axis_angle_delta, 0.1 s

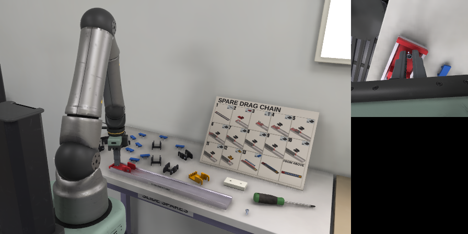R 372 146 34, 0 0 -100, 87 50 0, 10. Base. Camera -469 -567 603, 83 45 -32, 48 -88 2

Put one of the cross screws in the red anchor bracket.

position: -0.1 0.0 -0.2; gripper: 0.7
base: 0.0 0.0 0.0
